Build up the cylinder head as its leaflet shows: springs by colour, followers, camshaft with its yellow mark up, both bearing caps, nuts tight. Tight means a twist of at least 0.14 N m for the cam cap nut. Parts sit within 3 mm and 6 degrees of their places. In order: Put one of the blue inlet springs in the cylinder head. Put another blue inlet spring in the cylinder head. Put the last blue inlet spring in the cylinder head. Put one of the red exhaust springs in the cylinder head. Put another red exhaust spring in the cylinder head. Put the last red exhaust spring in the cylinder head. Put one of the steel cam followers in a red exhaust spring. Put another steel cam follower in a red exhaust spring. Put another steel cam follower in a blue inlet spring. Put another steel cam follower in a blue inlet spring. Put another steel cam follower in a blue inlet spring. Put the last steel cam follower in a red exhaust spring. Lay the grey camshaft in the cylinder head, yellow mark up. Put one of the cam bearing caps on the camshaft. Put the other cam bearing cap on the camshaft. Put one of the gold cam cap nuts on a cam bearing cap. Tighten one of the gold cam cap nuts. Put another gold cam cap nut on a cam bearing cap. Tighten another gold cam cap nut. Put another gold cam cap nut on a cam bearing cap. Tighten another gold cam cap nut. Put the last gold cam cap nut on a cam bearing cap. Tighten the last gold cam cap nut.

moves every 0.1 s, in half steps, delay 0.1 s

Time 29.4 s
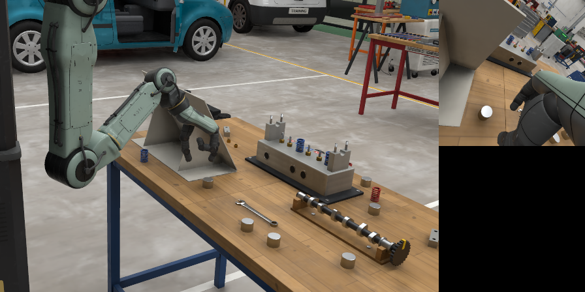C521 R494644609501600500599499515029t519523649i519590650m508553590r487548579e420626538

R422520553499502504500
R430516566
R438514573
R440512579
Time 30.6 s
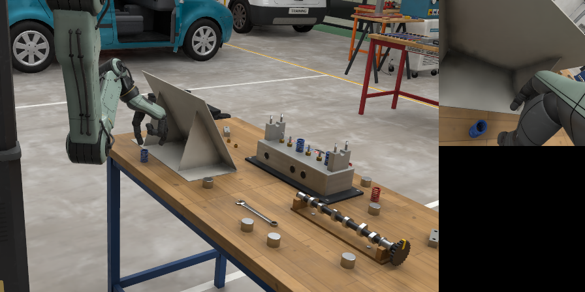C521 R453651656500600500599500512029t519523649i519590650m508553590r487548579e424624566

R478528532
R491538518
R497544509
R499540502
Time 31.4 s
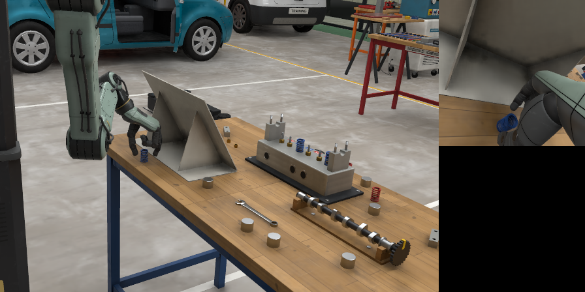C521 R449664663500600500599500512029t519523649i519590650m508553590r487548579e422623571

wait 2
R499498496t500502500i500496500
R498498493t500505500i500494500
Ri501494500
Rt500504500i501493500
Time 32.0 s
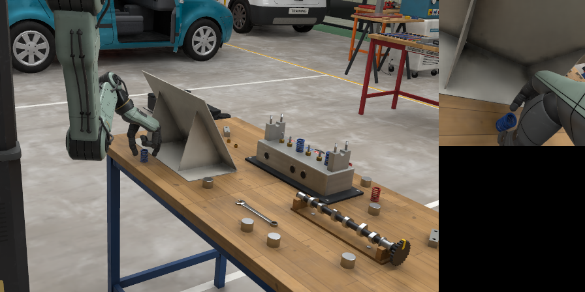C521 R449664662500600500599500512026t519525649i519587650m508553590r487548579e422623570

Rt500504500i501494500
Rt500504500i500494500
Rt500504500i501494500
Rt500504500i501494500
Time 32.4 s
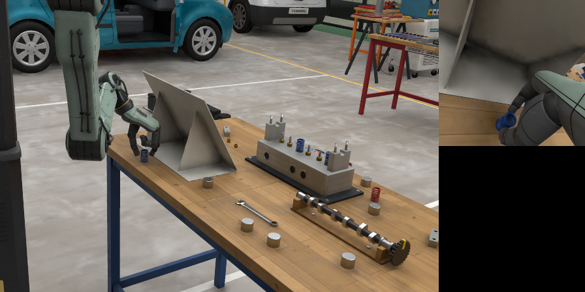C521 R448664662500600500599500512017t520530649i521579650m508553590r487548579e422623570

Rt500504500i501494500
Rt500505500i500494500
Rt500504499i500495498
Rt501511497i502488496m500499497r500501497
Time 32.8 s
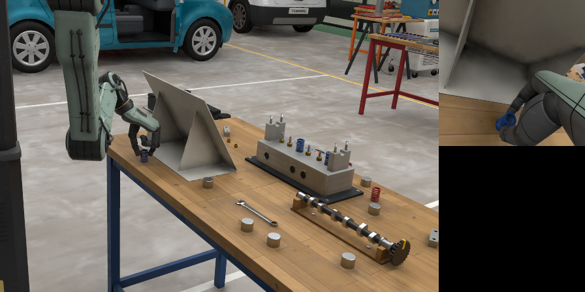C521 R448664662500600500599500512011t520533649i521574651m508553590r487548579e422623570

Rt501518494i503482493m500499496r500500496
Rt502520494i503482493
R500498500i503480493m500500496r500500497
R498488499m500500496r500500497
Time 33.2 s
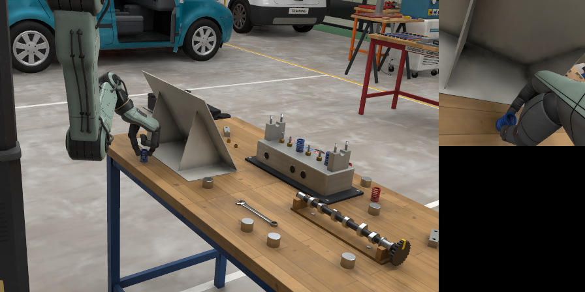C521 R448664662500600500599500512009t520534648i521572650m508552586r487548576e422623570

R498474499m500500496r500500497
R502458494m500500496r500501497
R507446486501498498500t502520495m500500496r500501497
R520454461500492500500
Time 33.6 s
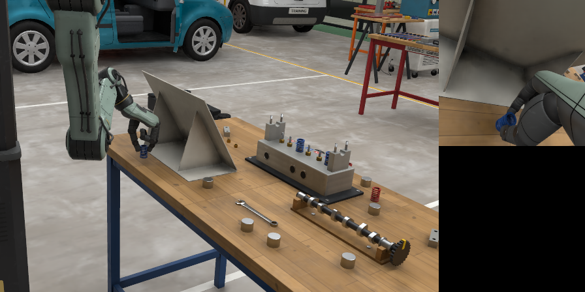C521 R448658661500600501599500512009t520534648i521572650m508552581r487549572e422623570

R535468436500484500500i503481493m500500497r500501497
R547478421500482500500
R550484420498482499500m500501498r500501498
R551486423498482499500
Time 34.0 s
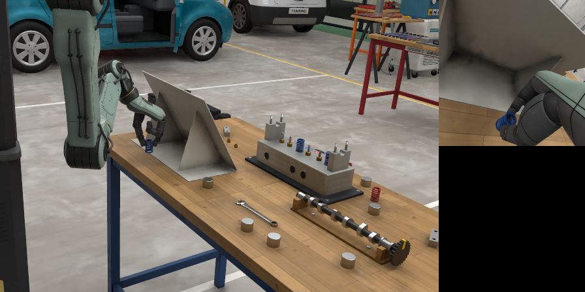C521 R455650649500600501598500522009t520534649i521572650m508553577r487550568e424625559

R550486424500482500500
R549484422501482498500m500501499r500501500
R549484422499480497500
R548484426498478499500
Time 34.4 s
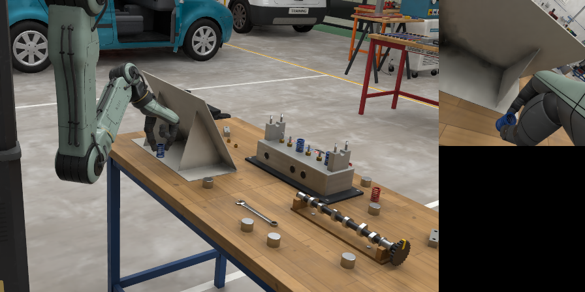C521 R466647632500600501593500536010t520534649i521572650m508554576r487551568e423626541

R547484434500478500500
R544486441501480498500
R540488448501482498500
R529492459499486497500
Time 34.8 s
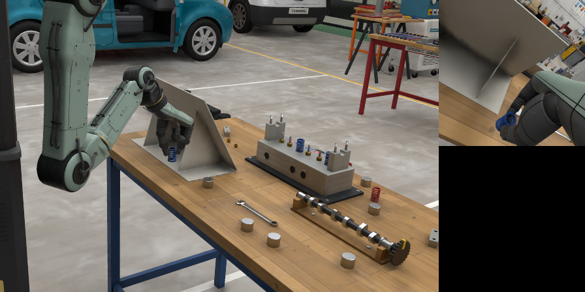C521 R477643617499600501586500551010t520534649i521572650m508554576r487551568e417625530

R520496473499492497500
R509498486
hold
hold
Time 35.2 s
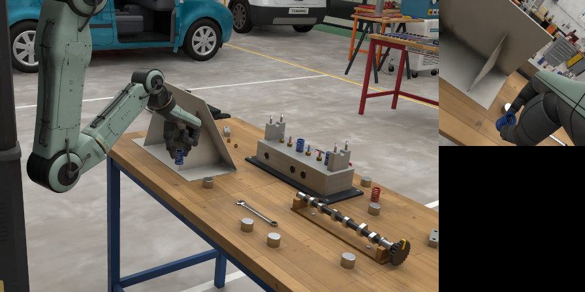C521 R481642611500600501582499557010t520534649i521572650m508554576r487551568e413625529

R512498496
R525496490
R540494482499500502500
R555490477
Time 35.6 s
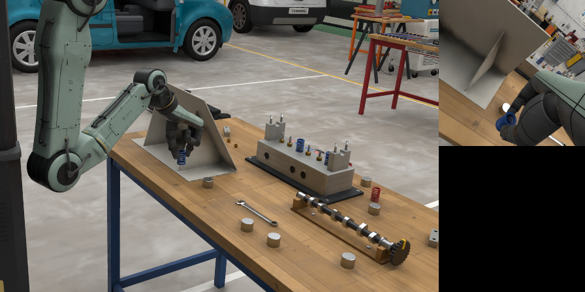C521 R484642610500600501582499557010t520534649i521572650m508554576r487551568e413625530

R572486477
R583484481498498499500
R587482495498496499500
R585480511500496500500
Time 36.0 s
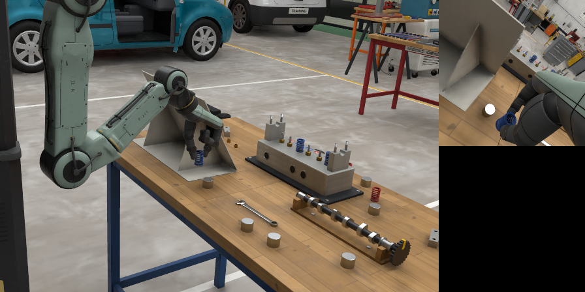C521 R499639605499600500581500558010t520534649i521572650m508554576r487551568e418626539

R584480526501496498500
R585480535499494497500
R583480540499494497500
R582482544501496498500
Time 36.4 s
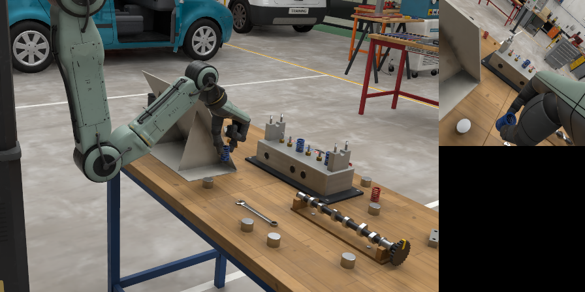C521 R518635609499600500579501561010t520534649i521572650m508554576r487551568e436626551

R577484546500496500500
R573484551501496498500
R570484559501494498500
R566486566501492498500
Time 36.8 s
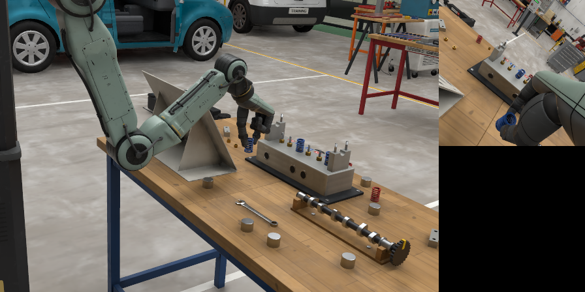C521 R535631620499600499577501564010t520534649i521572650m508554576r487551568e453621561

R563486569503492499500
R559488572503492499500
R557490573501492498500
R554492574501492496500
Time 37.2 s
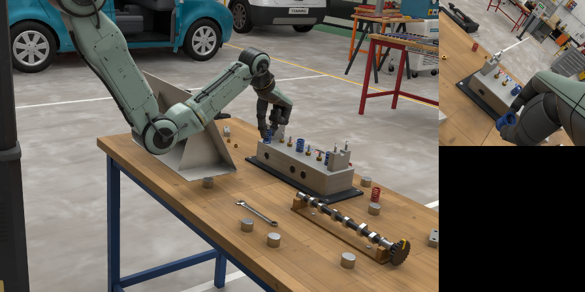C521 R550629634499600499572501569010t520534649i521572650m508554576r487551568e468612571

R552492576503492497500
R549490577503492499500
R545490576501492498500
R543492570501492498500
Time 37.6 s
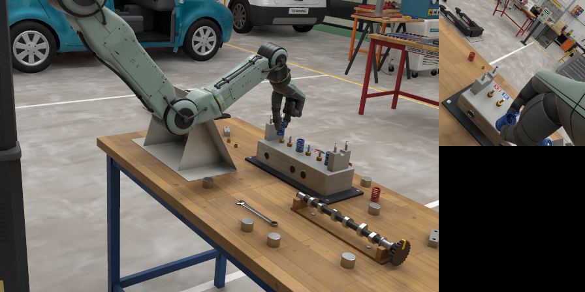C521 R562627651499600499568501573010t520534649i521572650m508554576r487551568e479601581

R535498557503494497500
R525504543503496497500
R516514527
R511522517
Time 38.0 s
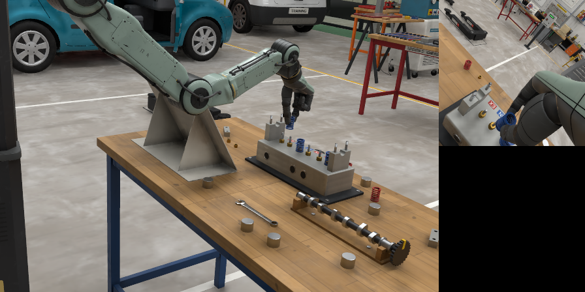C521 R570626663499600499564501577010t520534649i521572650m508554576r487551568e487590589

R504528508
R501526503
R500516500
hold
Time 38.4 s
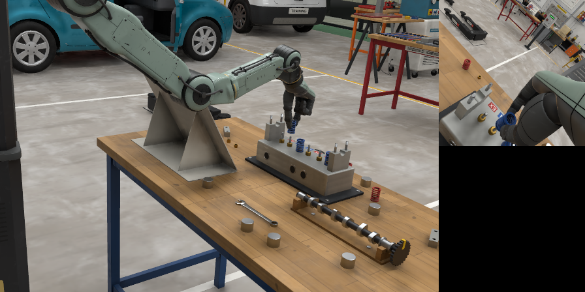C521 R572631666500600500564500577010t520534649i521572650m508554576r487551568e488589590

hold
R499504497
R499508497
R501516498
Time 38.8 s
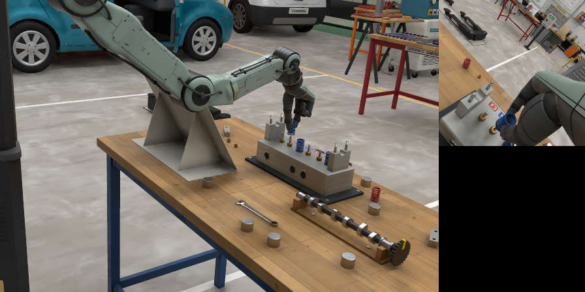C521 R572632665500600500564500577010t520534649i521572650m508554576r487551568e487590589

R500522500
R498526499
R498524499
R500522500
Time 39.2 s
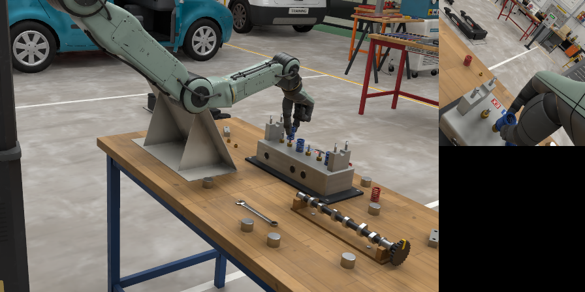C521 R572637665500600500564500577010t520534649i521572650m508554576r487551568e487591589

R500518500
R500516500
R500512500
R500508500
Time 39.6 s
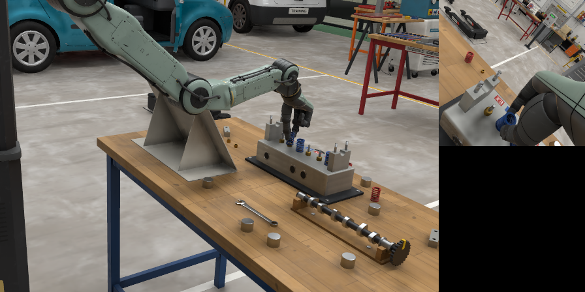C521 R572641665500600500564500577010t520534649i521572650m508554576r487551568e486591589

R500506500
hold
hold
hold
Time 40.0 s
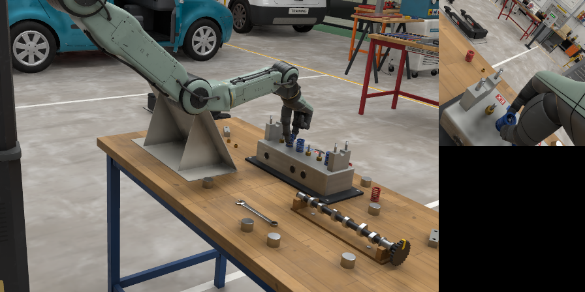C521 R572642665500600500564500577010t520534649i521572650m508554576r487551568e486591589

Rt501510497i502490497
Rt500499500i500499500
Ri500501500
hold
Rt500500499i500501500
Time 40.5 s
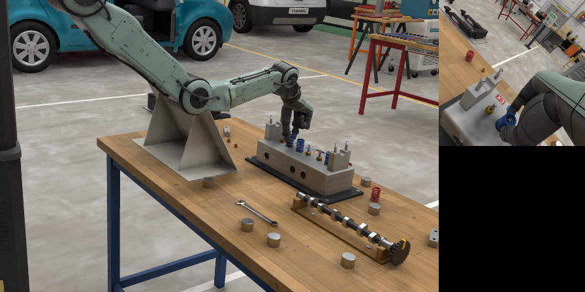C521 R572642665500600500564500577013t519532649i521573650m508554576r487551568e486591589

Rt500499500i500501500
Rt500496500i499505500m500500501r500500501
Rt500492500i498510499m500501504r500498505
Rt500491500i498512499m500498508r500499506
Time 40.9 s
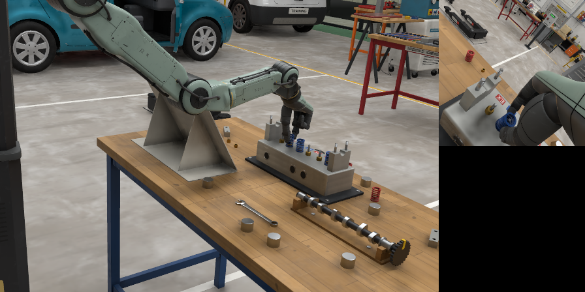C521 R572642665500600500564500577015t519531649i521576650m508554576r487551568e486591589

Rt500492500i499510500m500498509r500499506
Rt500497500m500499507r500499506
Rm500500503r500498505
Rt500501500m500500503r500499504
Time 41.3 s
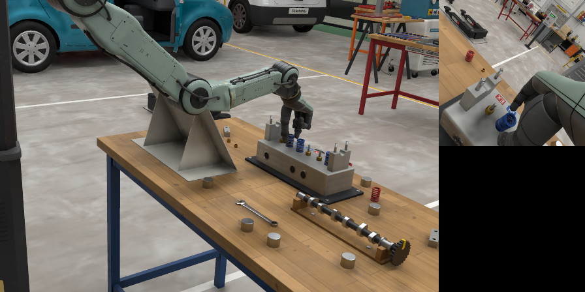C521 R572642665500600500564500577030t519521649i519589650m508552586r487549576e486591589

hold
R500494500m500500502
R500480500
R500466500
